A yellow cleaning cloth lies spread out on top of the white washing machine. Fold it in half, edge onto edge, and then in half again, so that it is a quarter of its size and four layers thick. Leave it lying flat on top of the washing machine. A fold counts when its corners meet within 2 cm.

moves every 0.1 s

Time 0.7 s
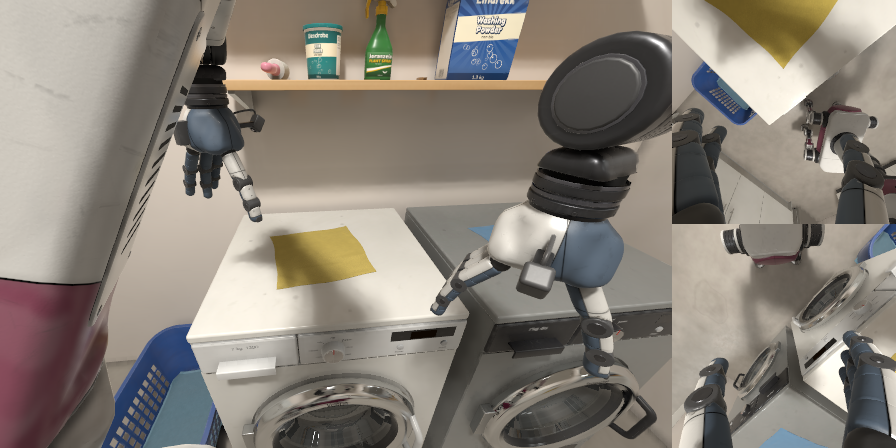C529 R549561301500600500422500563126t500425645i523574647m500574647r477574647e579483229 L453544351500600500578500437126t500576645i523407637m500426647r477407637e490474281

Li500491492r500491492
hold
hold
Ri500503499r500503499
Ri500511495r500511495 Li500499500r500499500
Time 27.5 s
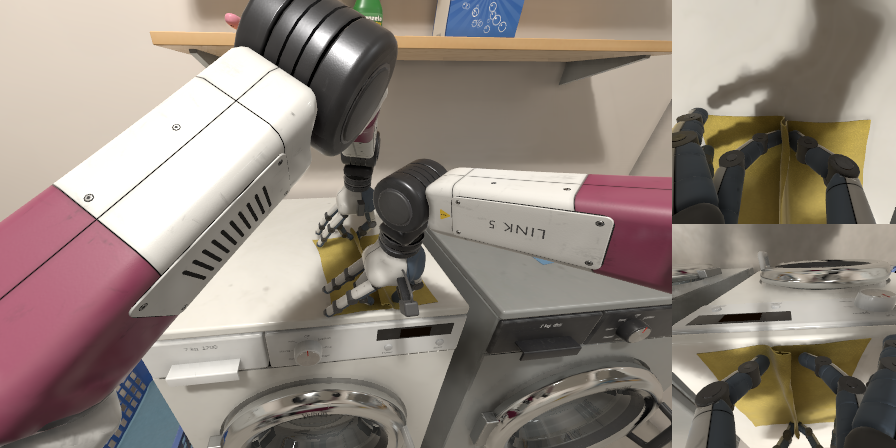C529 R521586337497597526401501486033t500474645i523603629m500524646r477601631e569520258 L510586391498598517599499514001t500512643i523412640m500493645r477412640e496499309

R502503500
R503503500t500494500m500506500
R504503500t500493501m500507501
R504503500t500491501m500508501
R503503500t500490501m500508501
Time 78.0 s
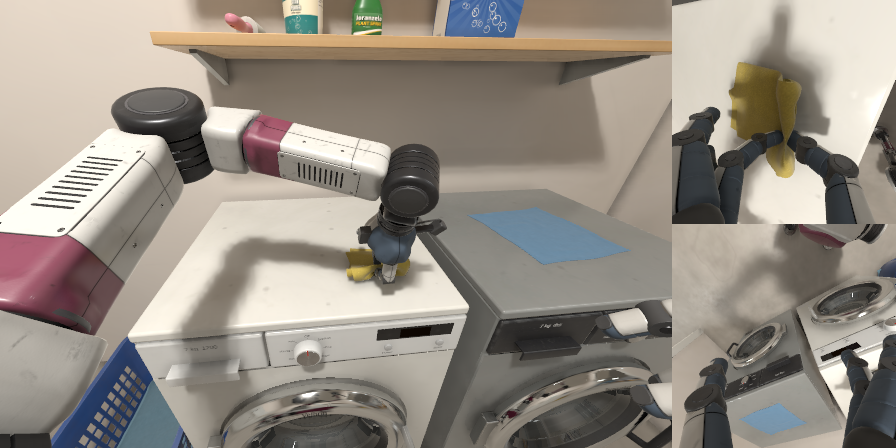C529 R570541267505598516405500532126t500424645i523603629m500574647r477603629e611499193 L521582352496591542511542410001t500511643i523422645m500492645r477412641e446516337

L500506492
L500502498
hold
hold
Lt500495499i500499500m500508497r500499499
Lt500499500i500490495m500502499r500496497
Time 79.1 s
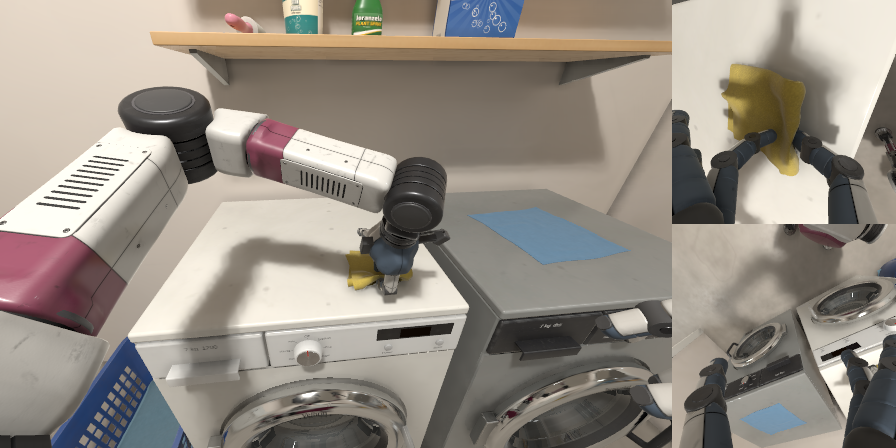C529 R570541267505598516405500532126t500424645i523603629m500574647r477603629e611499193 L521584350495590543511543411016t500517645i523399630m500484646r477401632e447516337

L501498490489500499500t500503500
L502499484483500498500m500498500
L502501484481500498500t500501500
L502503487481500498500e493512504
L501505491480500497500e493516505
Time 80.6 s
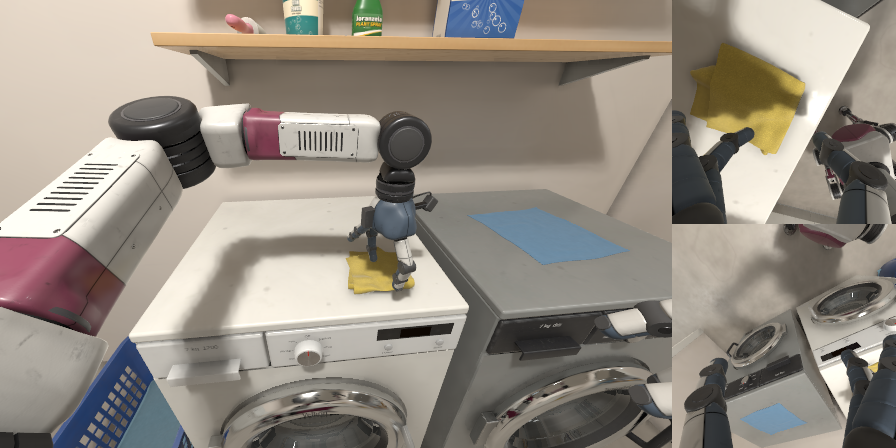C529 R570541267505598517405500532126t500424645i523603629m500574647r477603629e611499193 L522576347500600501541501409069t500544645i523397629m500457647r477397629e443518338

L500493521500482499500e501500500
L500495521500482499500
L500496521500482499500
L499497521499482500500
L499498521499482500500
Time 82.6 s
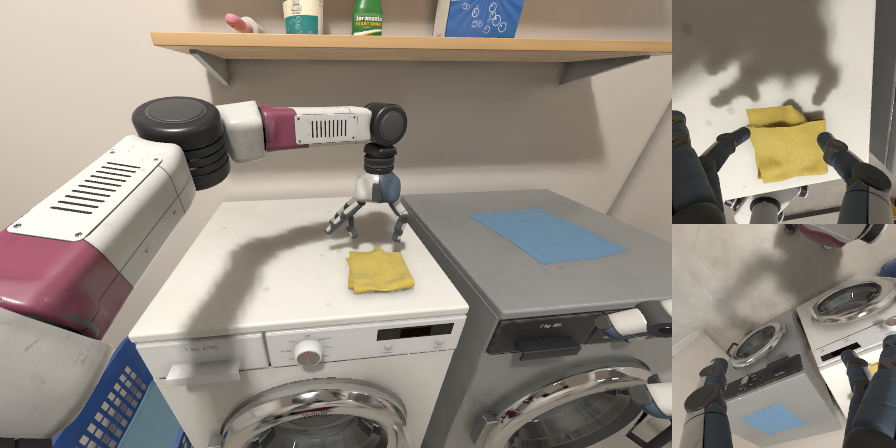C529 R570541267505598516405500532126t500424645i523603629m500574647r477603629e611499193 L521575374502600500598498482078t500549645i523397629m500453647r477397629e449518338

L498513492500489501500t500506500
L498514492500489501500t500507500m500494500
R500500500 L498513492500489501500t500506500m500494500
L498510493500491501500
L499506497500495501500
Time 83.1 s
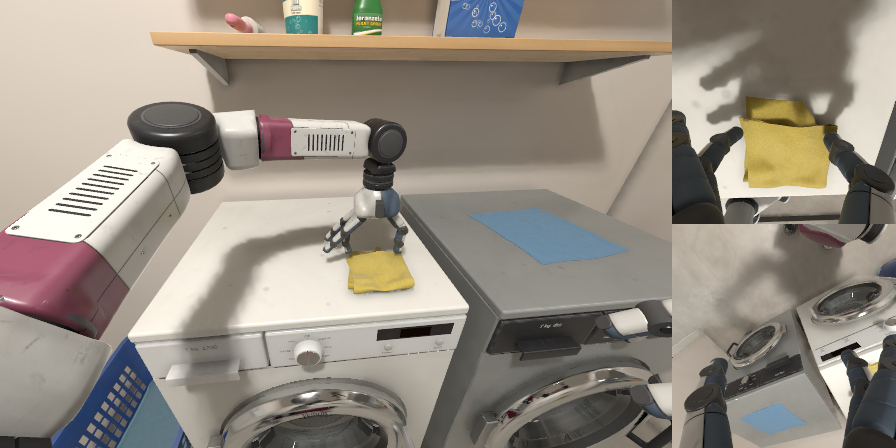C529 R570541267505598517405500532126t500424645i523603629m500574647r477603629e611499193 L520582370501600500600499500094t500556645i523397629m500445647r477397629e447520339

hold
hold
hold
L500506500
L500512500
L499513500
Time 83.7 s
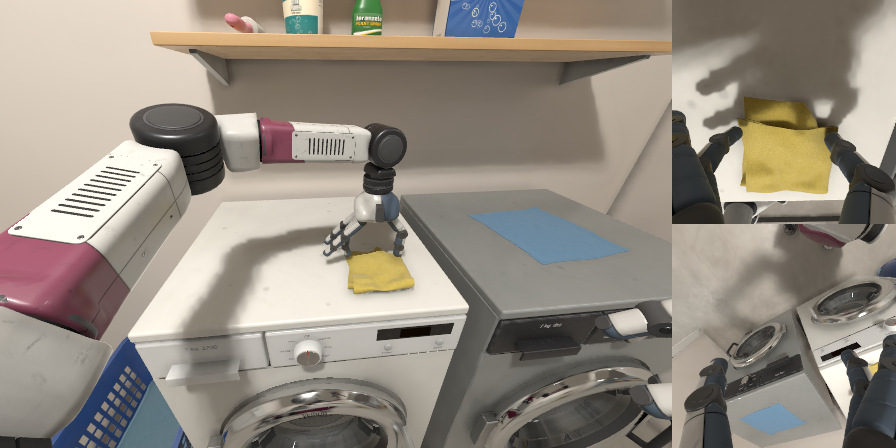C529 R570541267505598516405500532126t500424645i523603629m500574647r477603629e611499193 L520584370500600500600500500095t500557645i523397629m500444647r477397629e447521339

L499510500
L500505500
L500502502t500501500
L500502505
L499502508
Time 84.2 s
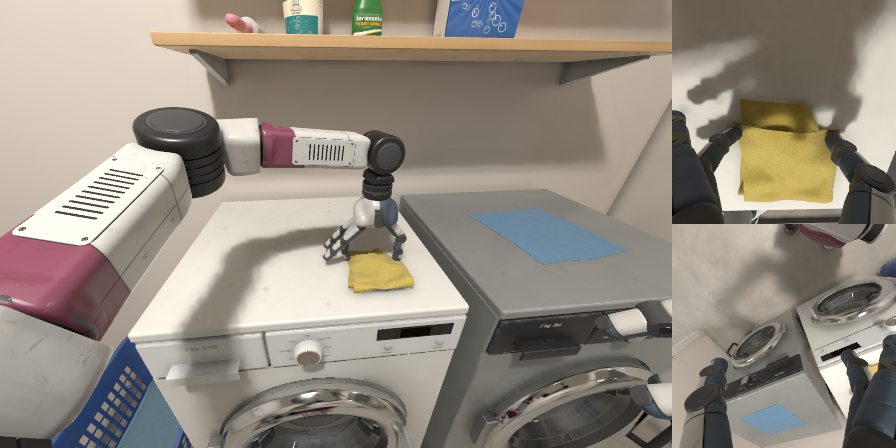C529 R570541267505598517405500532126t500424645i523603629m500574647r477603629e611499193 L520586371500600500600500500096t500558645i523397629m500444647r477397629e447522339

L499502510
L499501511
L499501511
L499502509
L500501506
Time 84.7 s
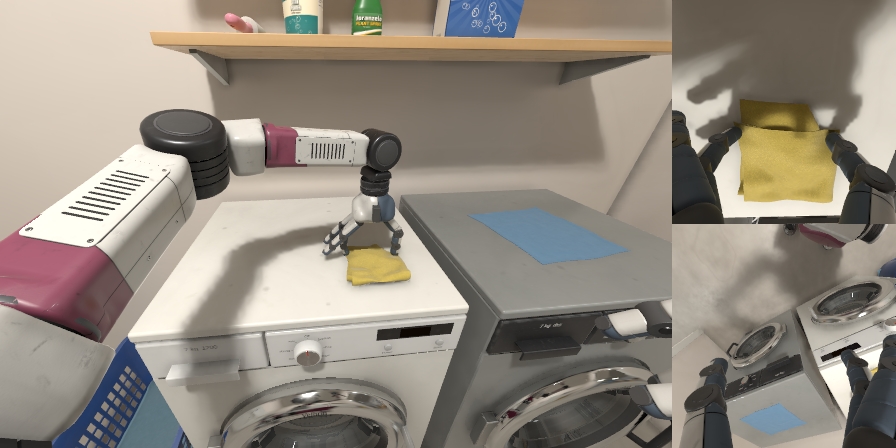C529 R570541267505598516405500532126t500424645i523603629m500574647r477603629e611499193 L519586376500600500600500500097t500558645i523397629m500444647r477397629e449522339

hold
Lt500500499
hold
hold
L500496500e498502500
L500491500
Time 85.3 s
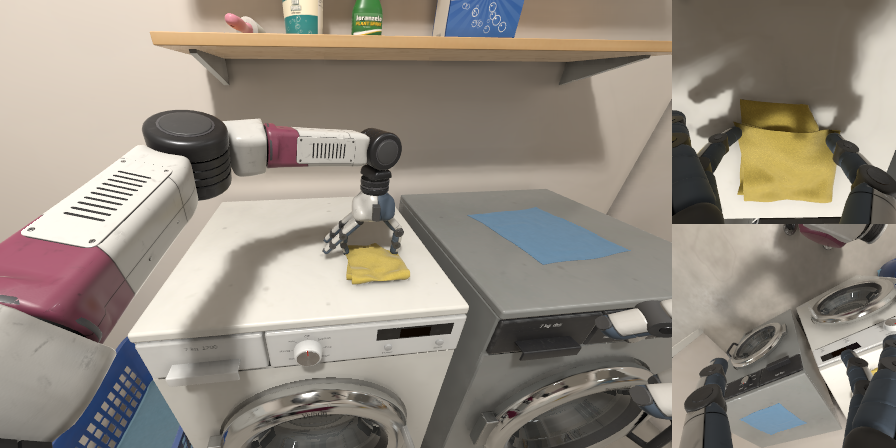C529 R570541267505598516405500532126t500424645i523603629m500574647r477603629e611499193 L519586377500600500600500500097t500558644i523397629m500444647r477397629e449523340

L500486500
L500483499t500500501
L500488500
hold
hold
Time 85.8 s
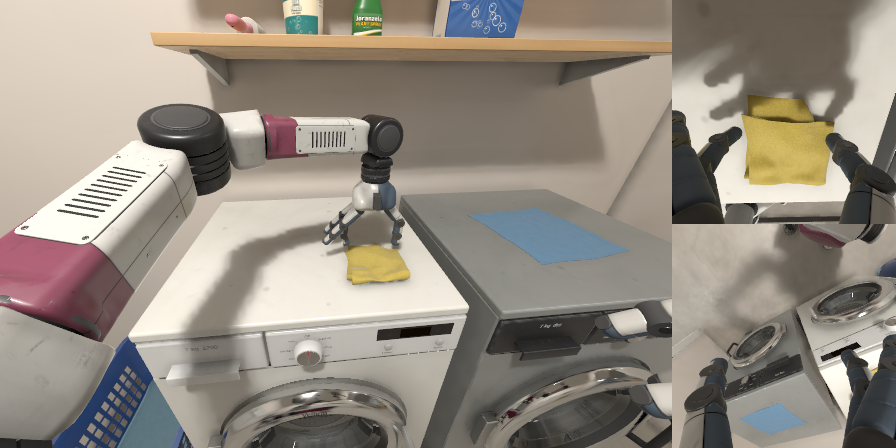C529 R570541267505598517405500532126t500424645i523603629m500574647r477603629e611499193 L519580377500600500600500500097t500558645i523397629m500444647r477397629e449521339

hold
L500497496500507500500t500496500m500504500
L501495493500514500500t500488500m500512500
L501495491500517500500
L501497490500518500500t500491500m500512500
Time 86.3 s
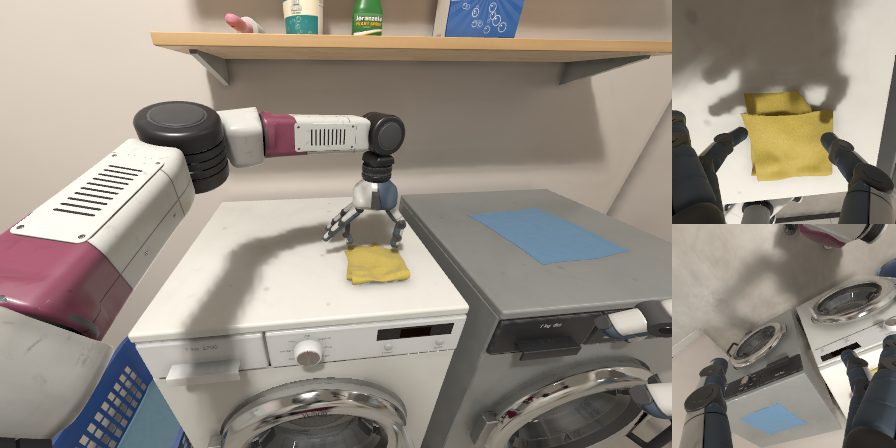C529 R570541267505598517405500532126t500424645i523603629m500574647r477603629e611499193 L520579374500600500599500484080t500550645i523397629m500452647r477397629e448520339

L500498490500518500500t500495500m500512500e496502501
L501499490500518500500t500496500m500512500
L501500489499518500500t500494500m500512500
L501500489499517500500t500492500m500510500
L500500489500517500500t500491500m500505500
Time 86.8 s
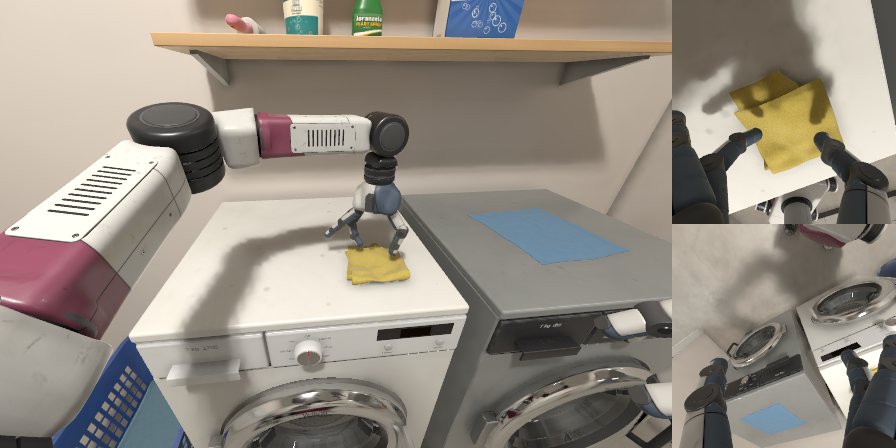C529 R570541267505598516405500532126t500424645i523603629m500574647r477603629e611499193 L520578369500600500588500453057t500543645i523397629m500469647r477397629e446520339

L500500490500517500500t500489500m500504500
L501501490500518500500t500489500
L501501489500518500500t500498499i500501501m500507498r500501501e497503501
L501501489500517500500t500497500i500501500m500501500r500500499e497503501
L501501489499517500500t500497499m500503499r500501500e497504501
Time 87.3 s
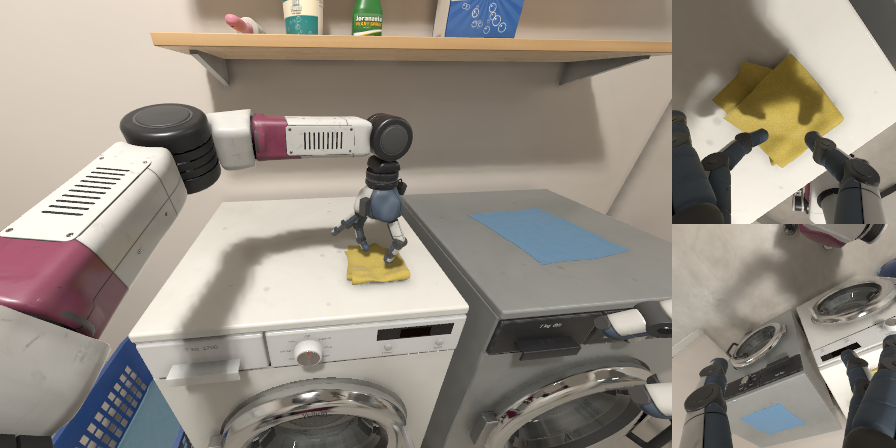C529 R570541267505598516405500532126t500424645i523603629m500574647r477603629e611499193 L520578363500600500568500427041t500534645i523398630m500475646r477398630e444520339

L501501490500518500500t500493499i500502502m500506499r500502502
L500502490500518500500t500499500i500499499m500499500r500499499
L500502490500517500500t500498500i500499499m500497501
L501503489499517500500m500495501
L501503489500517500500
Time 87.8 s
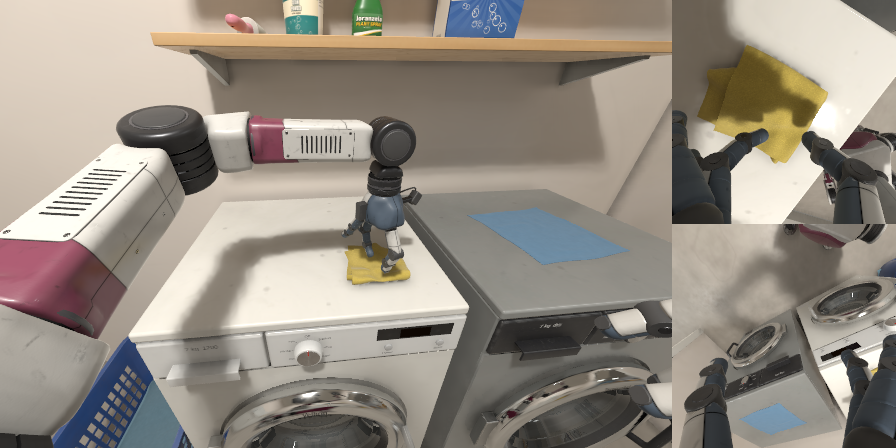C529 R570541267505598517405500532126t500424645i523603629m500574647r477603629e611499193 L521579357500600500541500409038t500530645i523398629m500474646r477401632e443521339

L501504490500518500500r500498498
L501505492500518500500r500498498
L501506493499516500500e500507502
L500505496499510500500r500498498
hold
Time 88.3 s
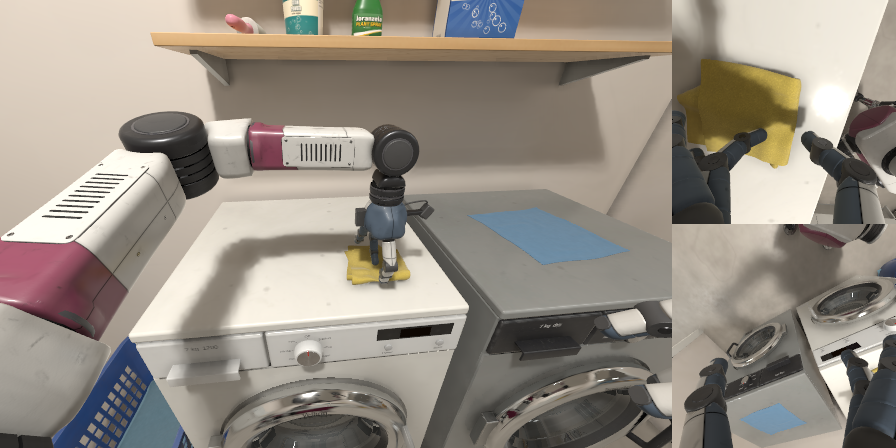C529 R570541267505598516405500532126t500424645i523603629m500574647r477603629e611499193 L521582353500600499514499401039t500529645i523398629m500473646r477403634e443523340

Lr500497498
hold
L500500500r500496497
Lr500495496
L500503500
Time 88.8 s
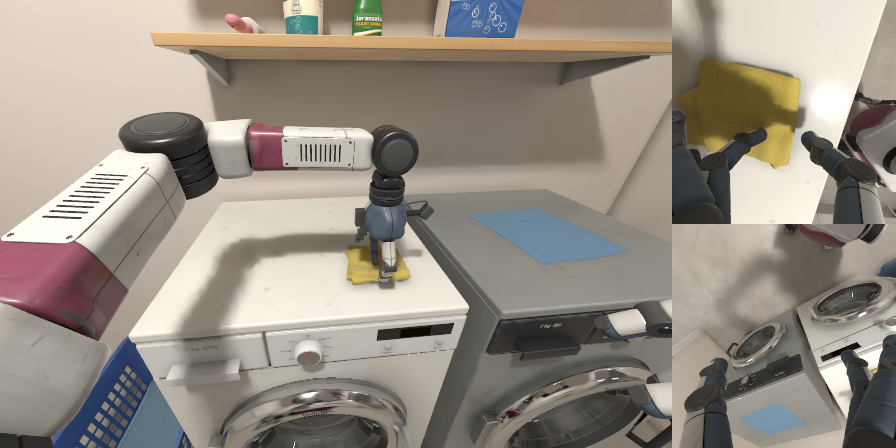C529 R570541267505598516405500532126t500424645i523603629m500574647r477603629e611499193 L521582353500600499514499401039t500529645i523398629m500473646r477400631e443523340

L500508500
L500512500
L500511500
L500507501t500499500m500502500
L500504502t500495499i500501502m500507498r500503502
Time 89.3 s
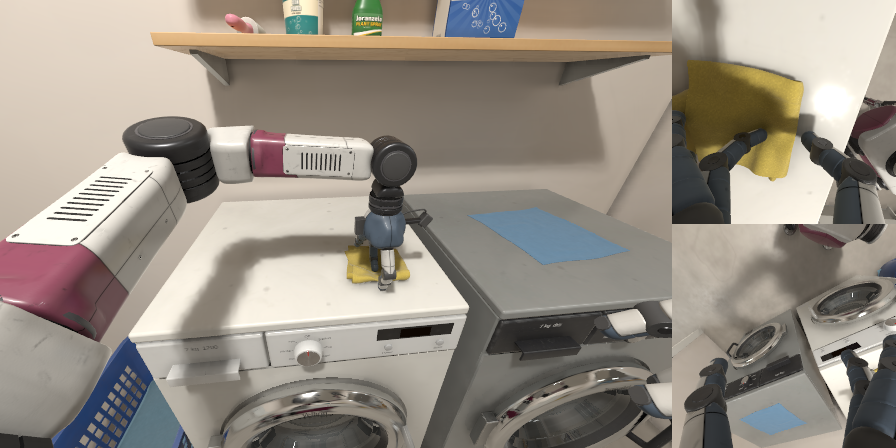C529 R570541267505598516405500532126t500424645i523603629m500574647r477603629e611499193 L521586353500600499514499401038t500529645i523398629m500473646r477397629e443524340

L499503502t500496500i500499500m500504500r500500499
L499502502t500500501m500500501r500499499
L499502503t500497500i500503502m500504500r500500501
L499502503t500495499i500506505m500506499r500504503
L499502503i500506505m500506499r500506505
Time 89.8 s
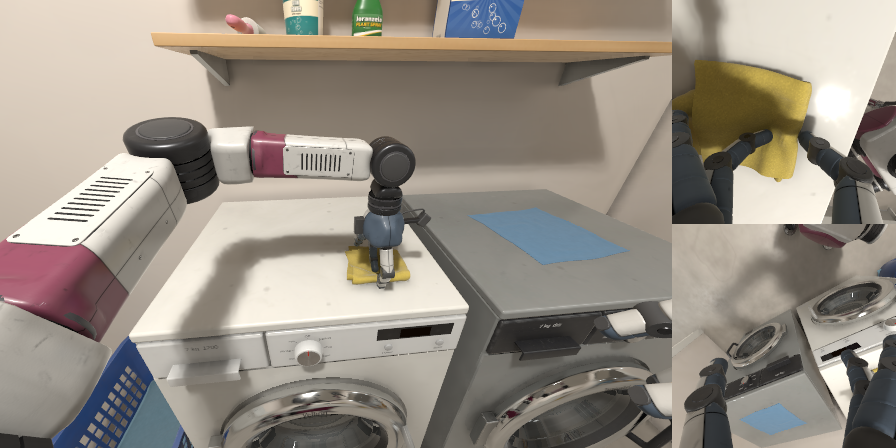C529 R570541267505598516405500532126t500424645i523603629m500574647r477603629e611499193 L521587355500600500514500401027t500525645i523400631m500480645r477399630e443525340

L499502503t500495499i500506505r500508506
Lt500496499i500506505m500504500r500504503
L500501502i500506505r500501501
L500501503t500497499i500507505m500503500r500499499
L499501503t500497500i500504502
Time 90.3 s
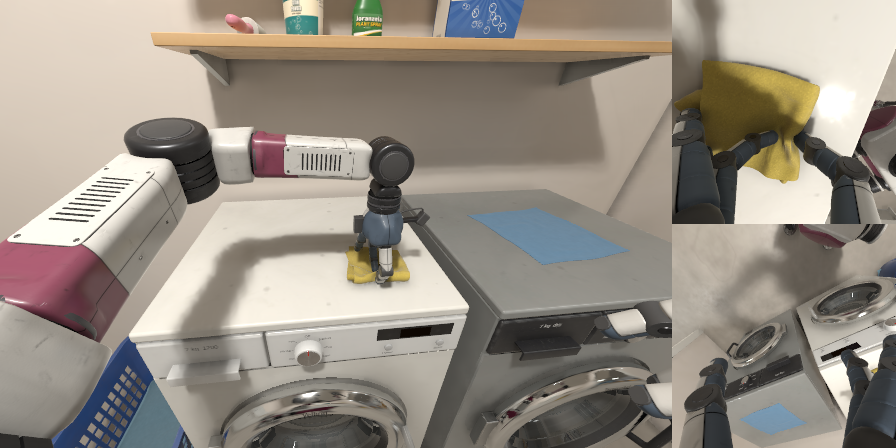C529 R570541267505598516405500532126t500424645i523603629m500574647r477603629e611499193 L521587356500600499514499401016t500520643i523408638m500486644r477409639e443525340

L499501503i500501500
L499501503t500497500i500502501m500501500r500503502
L500501502i500505503m500501501r500505503
Lt500497500m500501501
Lm500501501
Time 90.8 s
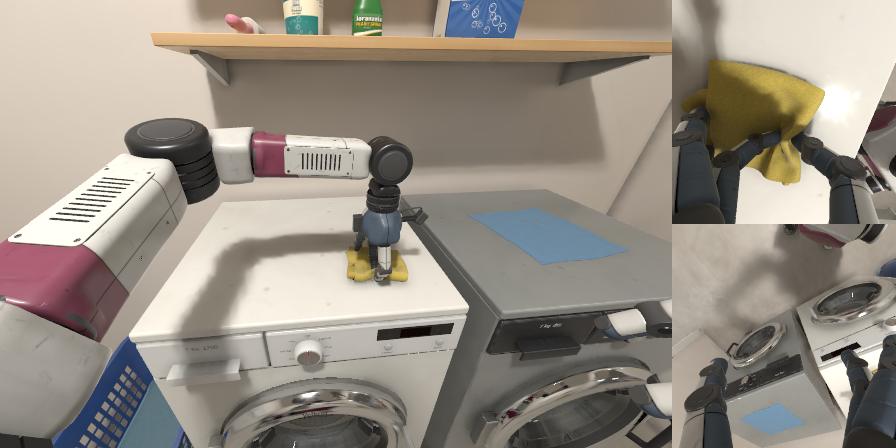C529 R570541267505598517405500532126t500424645i523603629m500574647r477603629e611499193 L521587357500600499514499401010t500517643i523414641m500489644r477413641e443525340

Lt500497500i500503501r500503501
Lm500502500
Lt500497500i500502501r500503501
L500501500m500502500r500503501
Lm500502500
Lt500498499m500502500
Lt500497499m500502500
L500500500t500495498i500501501m500506498r500501501
L500499500t500495498i500503501m500507498r500502502
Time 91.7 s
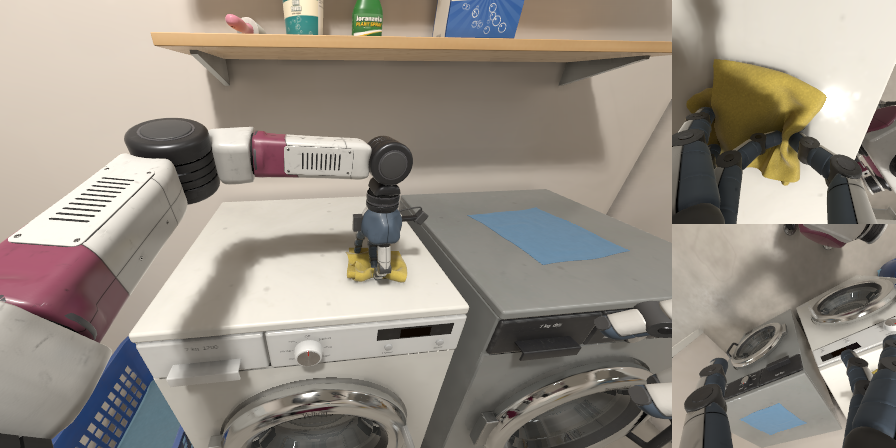C529 R570541267505598516405500532126t500424645i523603629m500574647r477603629e611499193 L521587357500600499514499401003t500513643i523418643m500492644r477418643e443525340

L500498500r500503502
Lt500495499m500506498
Li500502501r500503501
Lm500506498
Lt500494498
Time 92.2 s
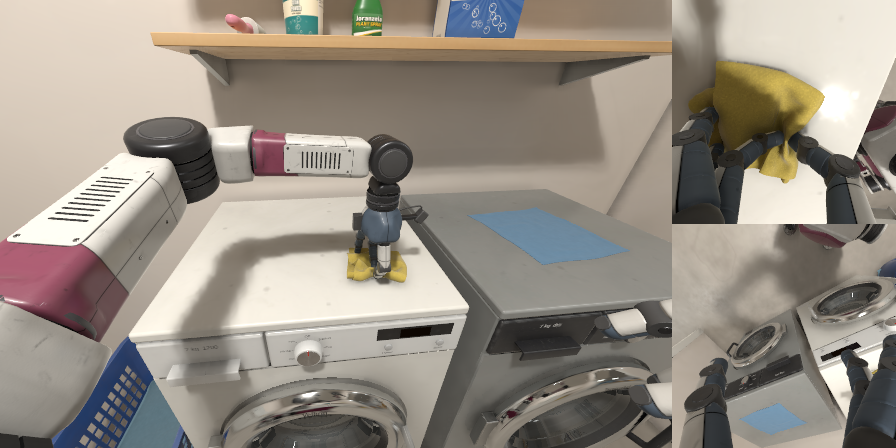C529 R570541267505598517405500532126t500424645i523603629m500574647r477603629e611499193 L521586357500600499514499401001t500512644i523421645m500493644r477422645e443524340

Lm500507497
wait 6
L500496500
L500489500
L500481502
L499475506m500508497e501493498
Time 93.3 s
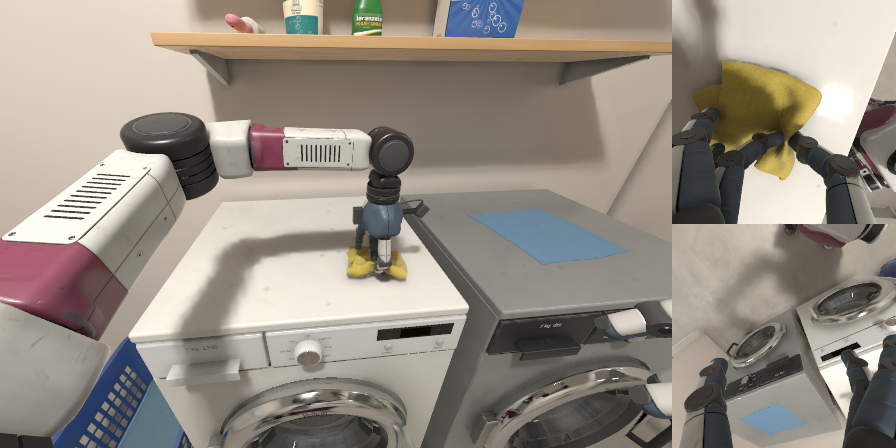C529 R570541267505598516405500532126t500424645i523603629m500574647r477603629e611499193 L521582358500600499514499401001t500512644i523422645m500493644r477422645e443522339

L498470510e503492498
L498466514e505489497
L498463516t500494498e507487496
L498463516e508488496
L498466513
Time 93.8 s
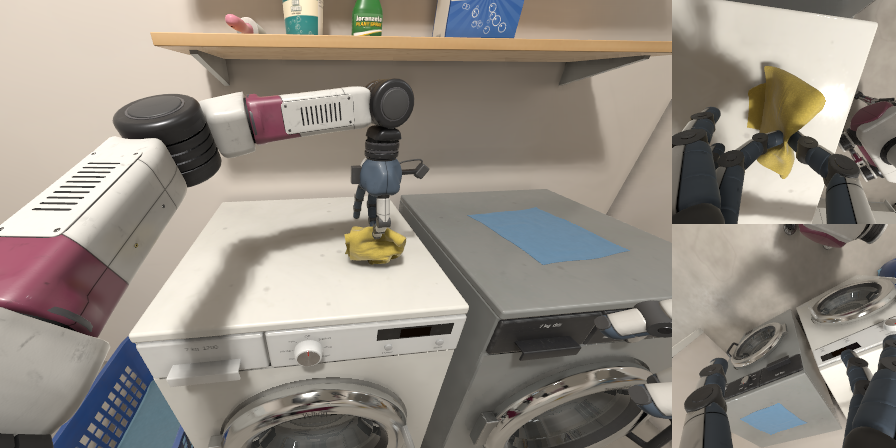C529 R570541267505598517405500532126t500424645i523603629m500574647r477603629e611499193 L519564365501600499514499401001t500512644i523422645m500493644r477422645e445517338

L499473510
L500483505t500493498
hold
hold
Lm500509496
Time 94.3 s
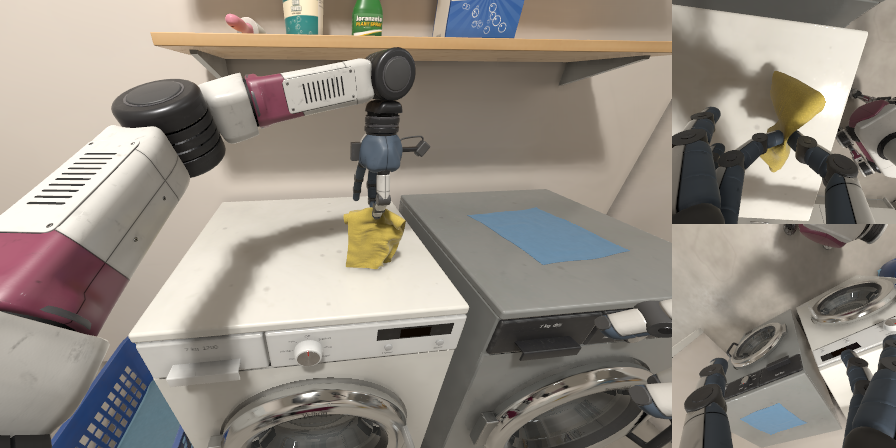C529 R570541267505598517405500532126t500424645i523603629m500574647r477603629e611499193 L519556367500600499514499401001t500511644i523422645m500493645r477422645e448514336

Lt500493497
hold
hold
hold
hold
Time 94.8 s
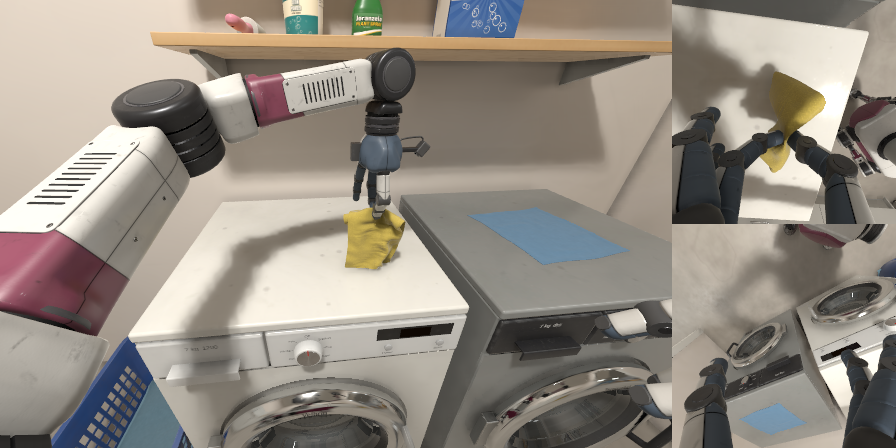C529 R570541267505598516405500532126t500424645i523603629m500574647r477603629e611499193 L519556367500600499514499401001t500511644i523422645m500493645r477422645e448514336

hold
hold
hold
hold
hold
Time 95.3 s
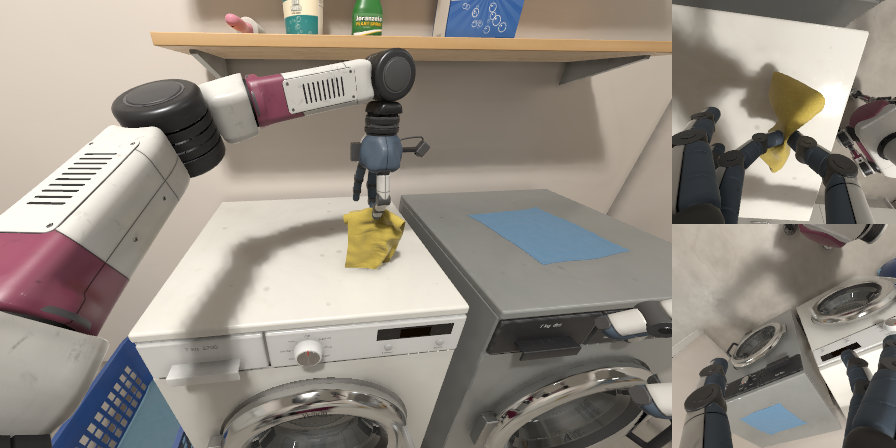C529 R570541267505598516405500532126t500424645i523603629m500574647r477603629e611499193 L519556367500600499514499401001t500511644i523422645m500493645r477422645e448514336

L501499500500492500500
L503498500500484500500
L504498500501481500500
L504498500501481500500
L504498499500481500500
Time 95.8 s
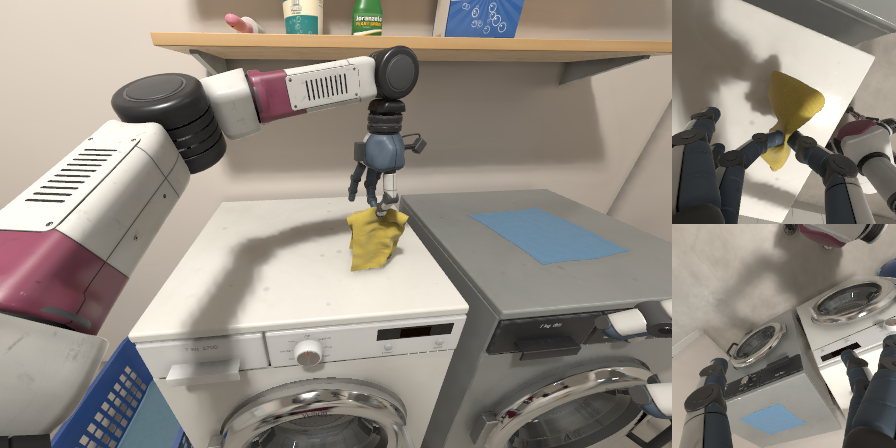C529 R570541267505598516405500532126t500424645i523603629m500574647r477603629e611499193 L520555367500600500538500408001t500511644i523422645m500493645r477422645e449512336

L504497499500481500500e505500500
L504497499500481500500
L504498500500481500500
L504498500500481500500
L504498499500481500500
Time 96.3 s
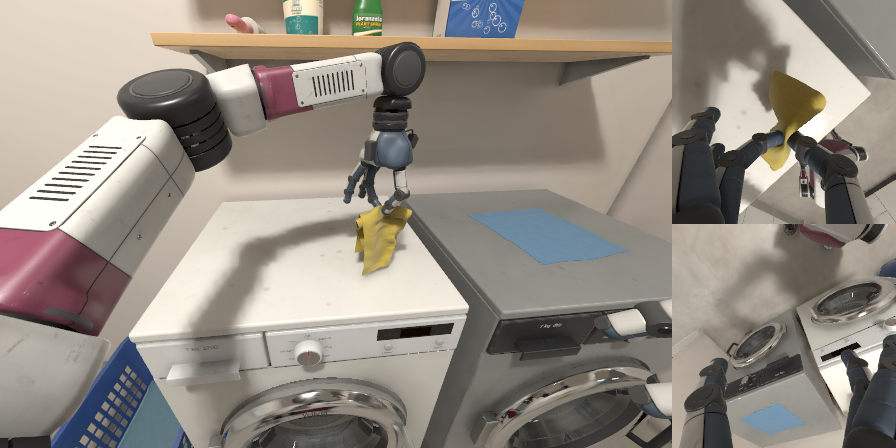C529 R570541267505598516405500532126t500424645i523603629m500574647r477603629e611499193 L523554367500600500568500427001t500511644i523422645m500493645r477422645e451511335

L504498499500481500500
L504498499500481500500
L504498500500481500500
L504498500500480500500e503500499
L504498499500480500500
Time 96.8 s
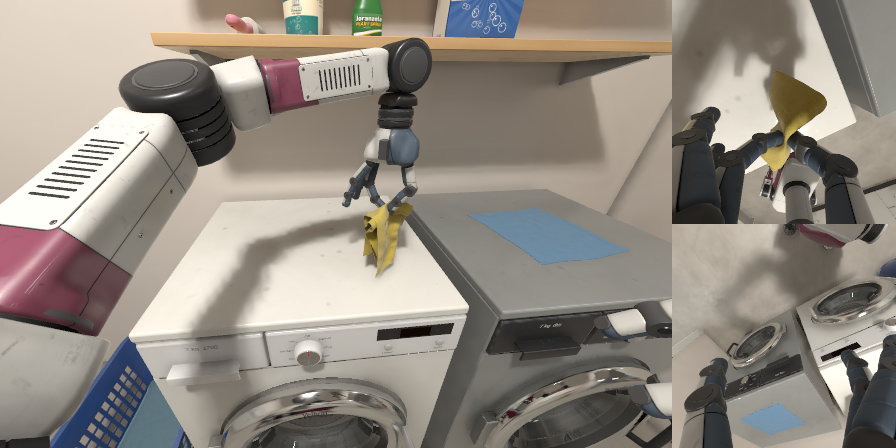C529 R570541267505598516405500532126t500424645i523603629m500574647r477603629e611499193 L525553367500600500590500456001t500511644i523422645m500493645r477422645e453509334

L504498499500481500500
L504497499500481500500
L503497500500481500500
L503498500500481500500
L504499499500481500500e504499499
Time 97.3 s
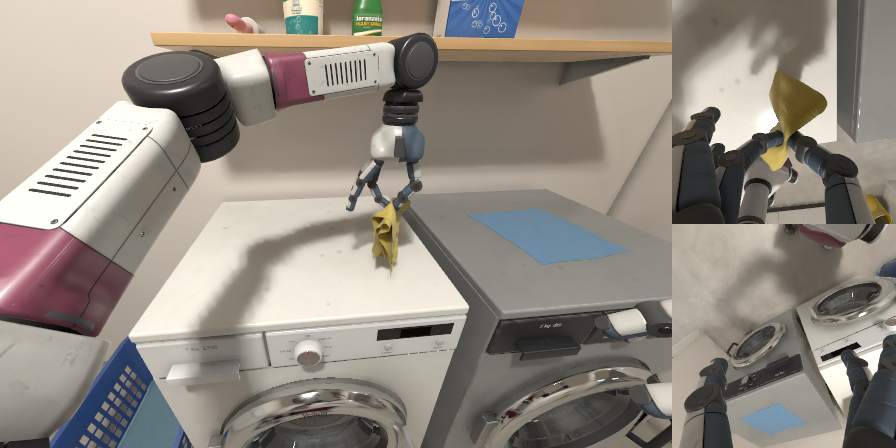C529 R570541267505598516405500532126t500424645i523603629m500574647r477603629e611499193 L527552366500600500599500490001t500511644i523422645m500493645r477422645e456507333

L505498499500481500500e503501499
L504498500500483500500
L502498500500489500500
hold
L500501500
